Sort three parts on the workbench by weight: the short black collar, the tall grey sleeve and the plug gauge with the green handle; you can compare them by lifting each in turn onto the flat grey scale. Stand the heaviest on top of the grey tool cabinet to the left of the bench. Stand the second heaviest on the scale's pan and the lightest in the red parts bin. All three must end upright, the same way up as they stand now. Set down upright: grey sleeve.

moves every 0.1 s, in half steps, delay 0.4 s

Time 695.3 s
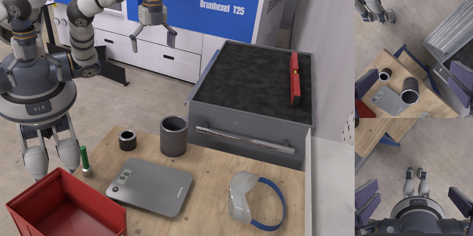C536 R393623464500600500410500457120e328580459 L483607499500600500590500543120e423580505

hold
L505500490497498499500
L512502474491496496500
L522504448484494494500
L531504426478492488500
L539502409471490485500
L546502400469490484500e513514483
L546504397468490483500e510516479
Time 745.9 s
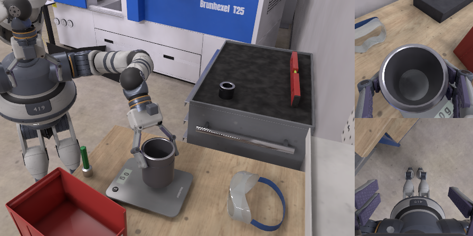C536 R393623463500600500410500457120e328580460 L492646401535571440414500450088e469622502

hold
L499504503500500500525
hold
hold
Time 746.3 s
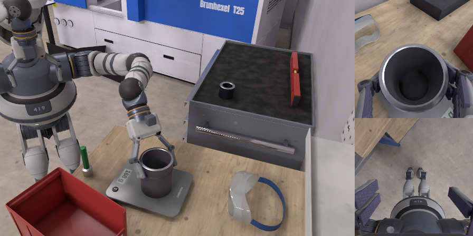C536 R393623464500600500410500457120e328580459 L491651399535571438413500451088e469624501

L500504500
hold
hold
L501498502
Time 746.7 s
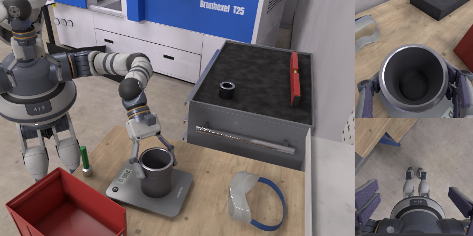C536 R393623464500600500410500457120e328580459 L491651399535570438413500451088e470624501

L497486507
L492470514
L484448524
L475436532500502500491
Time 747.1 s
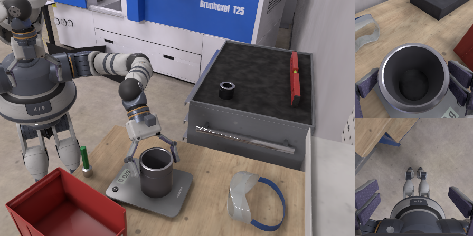C536 R393623464500600500410500457120e328580459 L491652399535571438413500451113e470624501

L453444537500510500500
L434462542500520500479
L416484544500526500500
L408498542501530502486
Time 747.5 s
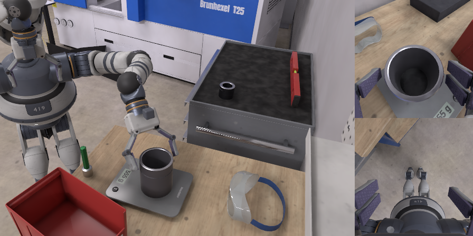C536 R393623464500600500410500457120e328580459 L490646402535570438413500451113e470622503

L404504542503532501500
L404506542503534501486
L404506542501534502500
L405506541501532502489e510510515
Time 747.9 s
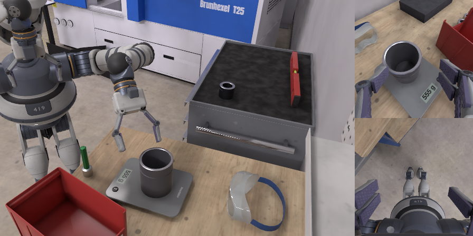C536 R393623464500600500410500457120e328580459 L477637410528569434408500461092e473618511

L410506538501530502500
L417506534501528502495
L438504525501522502500
L459502517501516502500
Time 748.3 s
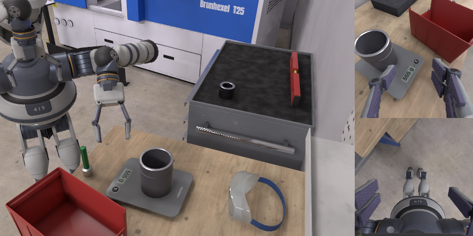C536 R393623464500600500410500457120e328580459 L459638417514569430402501481068e476618518

L479502508
hold
hold
L500500500
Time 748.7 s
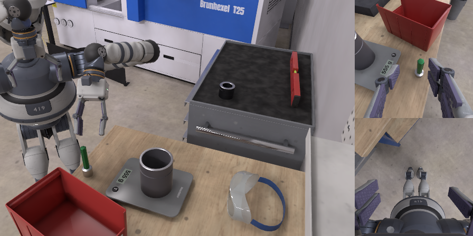C536 R393623464500600500410500457120e328580459 L442639425500569428400501500054e477619520

L499502498
L498510489
L499520477
L497528466
L497532462
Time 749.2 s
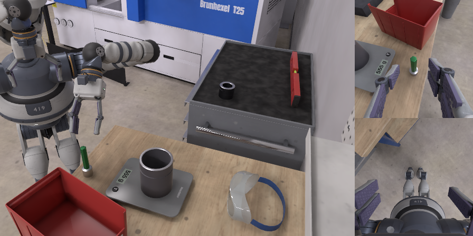C536 R393623464500600500410500457120e328580459 L438639426496569428400500505054e477619520

L497530466
L497522473
L499512484
hold
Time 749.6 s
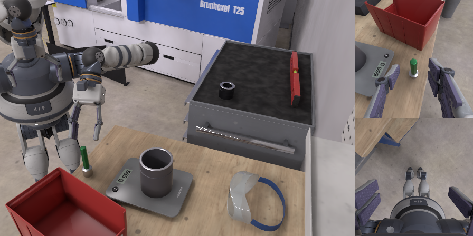C536 R393623464500600500410500457120e328580459 L437643422496570428400500505054e476620517

hold
L501500502500500500460
L500500500500500500460
L500500500500500500460
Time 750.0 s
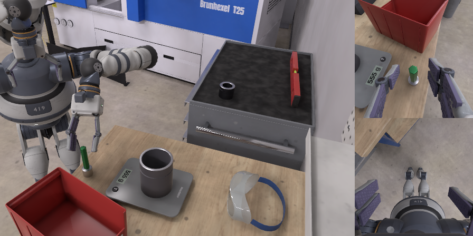C536 R393623464500600500410500457120e328580459 L437648416496570428400500505054e475622513

hold
hold
L500500500500500500460
L500500500500500500477
hold
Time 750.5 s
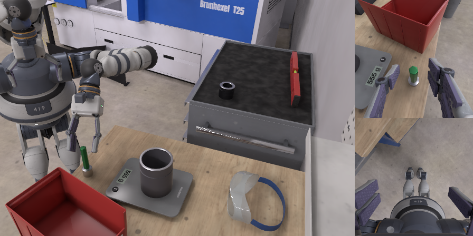C536 R393623464500600500410500457120e328580459 L437648416496570428400500505054e475622513

hold
hold
L500496500
L500482500
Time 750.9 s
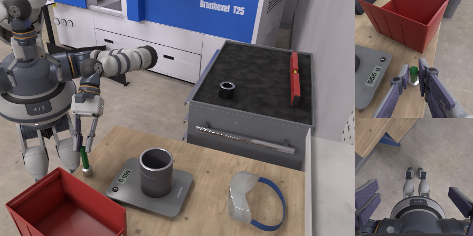C536 R393623464500600500410500457120e328580459 L437648416496570428400500505017e475622513

L500464500
L498456501
L500458500
L500474500
hold
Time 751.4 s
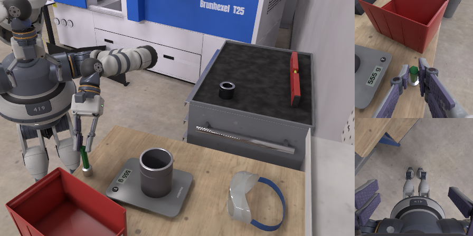C536 R393623464500600500410500457120e328580459 L437647416496570428400500506017e475621513

hold
L507486493
L515470483497498499500
L523448469496494500500
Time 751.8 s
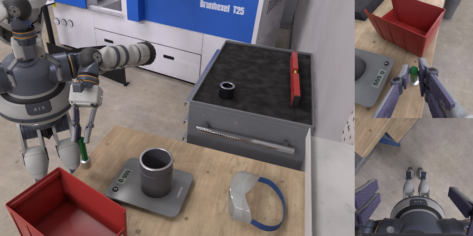C536 R393623464500600500410500457120e328580459 L437639416496570429400500506017e474618512

L529434456496492500500
L528424444496492500500
L523424436493492500500
L514434437492490498500
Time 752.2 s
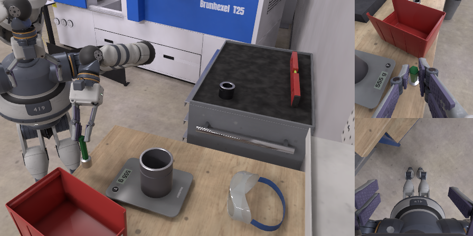C536 R393623464500600500410500457120e328580459 L438637415496570428400500506017e473617511

L506448442
L500462455494494499500
L494472461494494499500
L488474451494494499500
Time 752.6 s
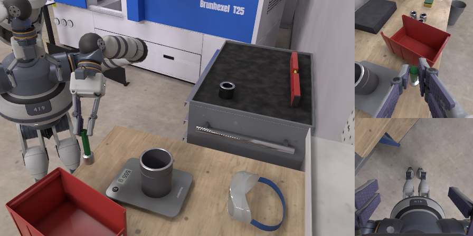C536 R393623464500600500410500457120e328580459 L444622404499568427400499500017e466611503

L475474435494492499500
L459486429494490499500
L448500433493490497500
L456510452493492497500
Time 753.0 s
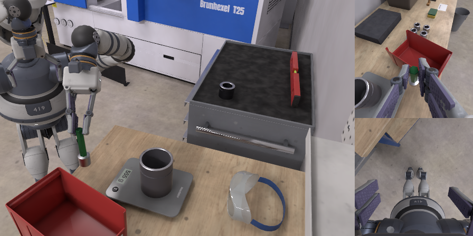C536 R393623464500600500410500457120e328580459 L445613394503566425400500496017e456607495

L467510471
L483506487
hold
hold
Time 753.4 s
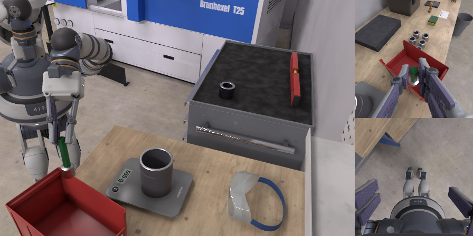C536 R393623464500600500410500457120e328580459 L438611380507565424400500491017e437606483

hold
L502516496
L501532490503500501500
L502550485506500501500
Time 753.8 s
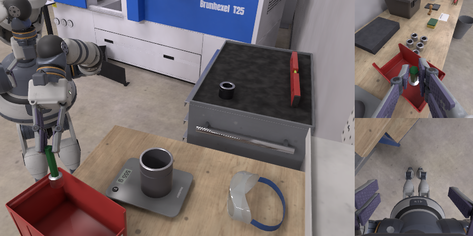C536 R393623464500600500410500457120e328580459 L433612376509563423401500489017e432607480

L501556483506500501500
L500552486504500500500
L500540488504500500500
L500542488
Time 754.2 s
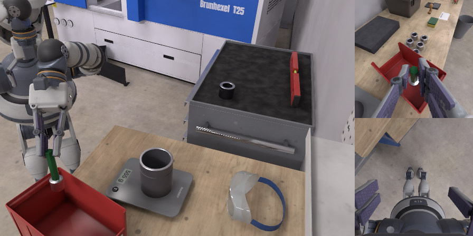C536 R393623464500600500410500457120e328580459 L434616375509564423401500489017e433609480

L500548486503500501500
L503544486503500501500
L501536490503500501500
L501536490503500501500
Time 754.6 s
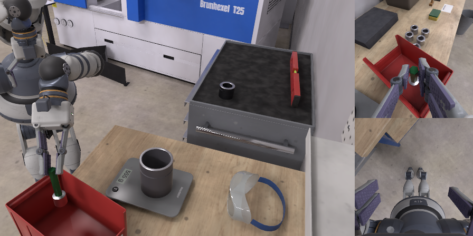C536 R393623464500600500410500457120e328580459 L434626372509566426401500489017e432613477

L501540490
L501538490
L501534490502500499500
L502526492
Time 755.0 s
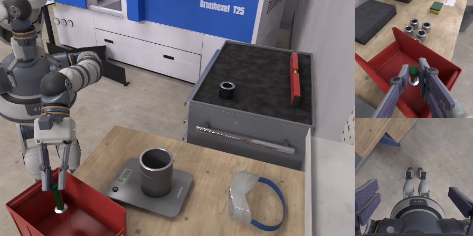C536 R393623463500600500410500457120e328580459 L434635369508568427401500489017e432618475

L500524493
L500514496
hold
hold
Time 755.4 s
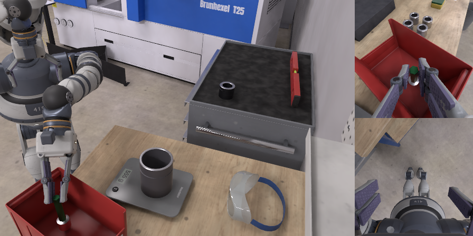C536 R394623464500600500410500457120e328580459 L435644367508569428401500489017e431622473

L500500500500500500514
L500500500501500502507
hold
hold
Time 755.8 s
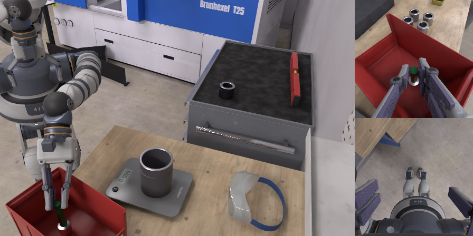C536 R393623464500600500410500457120e328580459 L435647366508569428401500489017e430624473

hold
hold
L500492504
L500474514
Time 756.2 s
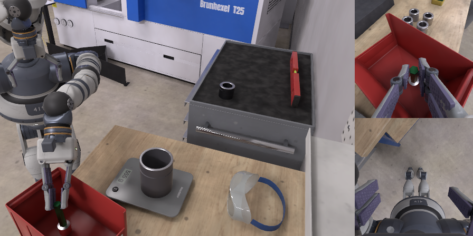C536 R393623464500600500410500457120e328580459 L435647366508570429401500489018e429624472

L497456533500500500512
L494442558
L493444583500500500536
L492458602
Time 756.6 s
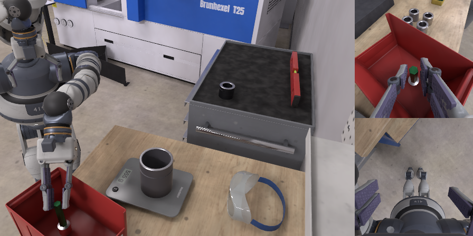C536 R393623464500600500410500457120e328580459 L434646366508570429401500489024e430623472

L490472608503500501540e582474569
L491476605503500501532e568482566
L493480590504502502521e548480557
L494486565e528482541
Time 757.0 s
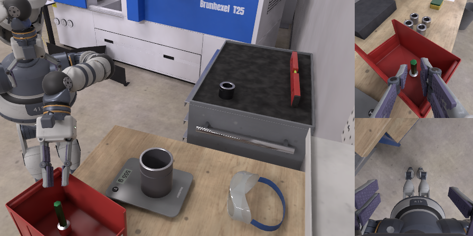C536 R393623463500600500410500457120e327580459 L433637374508569428401500488024e444615481

L497494540e514490522
L498498515e505498508
L498500504e498500497
hold
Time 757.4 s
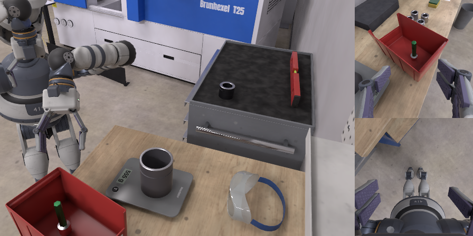C536 R393623464500600500410500457120e327580459 L431631396509568427401501488086e459610496

hold
hold
hold
hold
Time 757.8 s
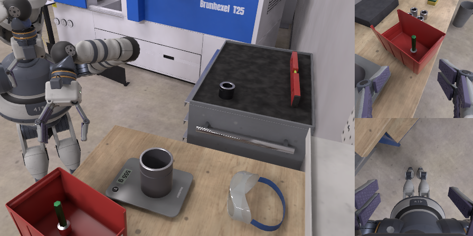C536 R393623464500600500410500457120e328580459 L430629403508569428401500489090e460609499

hold
hold
hold
hold
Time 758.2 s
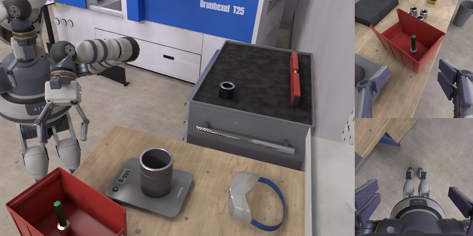C536 R393623464500600500410500457120e328580459 L430629403508570429401500489090e460609499

hold
hold
hold
hold
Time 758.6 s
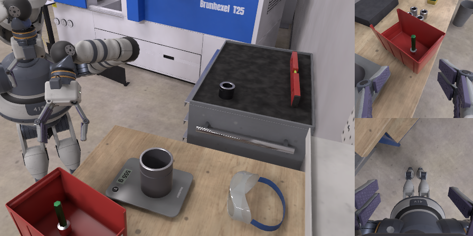C536 R393623464500600500410500457120e328580459 L430629403508570429401500489090e460609499

done
